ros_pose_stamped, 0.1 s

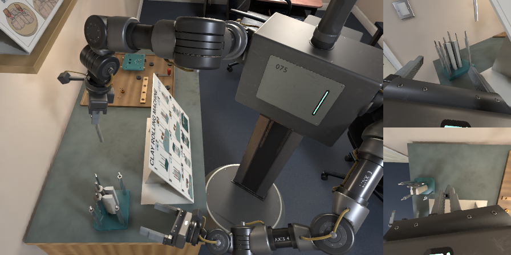R 510 -468 304, 20 -17 -97, -64 -77 0, 13. L 600 -182 121, 29 -96 0, -83 -25 -50, 110. Base. Camera 808 41 920, -56 -31 -77, -56 83 7
right_pose: {position: {x: 0.5096, y: -0.4684, z: 0.3039}, orientation: {x: 0.933, y: -0.335, z: 0.123, w: 0.045}}
right_gripper: {position: 0.0127}
left_pose: {position: {x: 0.6001, y: -0.1818, z: 0.1211}, orientation: {x: 0.438, y: -0.553, z: 0.659, w: 0.262}}
left_gripper: {position: 0.1100}
base: {forward: 0.0000, left: 0.0000, turn_left: 0.000}

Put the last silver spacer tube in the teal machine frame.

right_pose: {position: {x: 0.5489, y: -0.4410, z: 0.3107}, orientation: {x: 0.935, y: -0.329, z: 0.126, w: 0.042}}
right_gripper: {position: 0.0000}
left_pose: {position: {x: 0.6002, y: -0.1824, z: 0.1209}, orientation: {x: 0.438, y: -0.553, z: 0.658, w: 0.262}}
